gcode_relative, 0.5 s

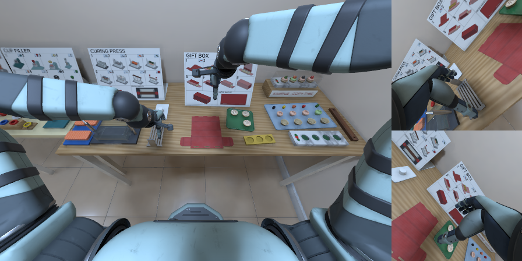R 544 -70 291, 0 0 -100, 100 2 0, 73, tips 13 -4 105, 18 82 105, 3 83 105, -10 82 102. L 471 150 152, 0 0 -100, -100 1 0, 81, tips 13 10 103, 18 -89 104, 3 -89 105, -11 -90 102. Base. Head 0 54. Camera 128 -1 606, 58 0 -82, 0 -100 0

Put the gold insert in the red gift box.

T1 G91 G1 X-22.0 Y-117.5 Z-58.2 A0.1 B-0.2 C1.0 S69.7
T1 M100 (thumb) 0.0 0.8 -0.7
T1 M100 (index) -0.1 -1.5 -0.4
T1 M100 (middle) 0.1 -2.7 0.2
T2 G91 G1 X-0.7 Y0.6 Z-0.6
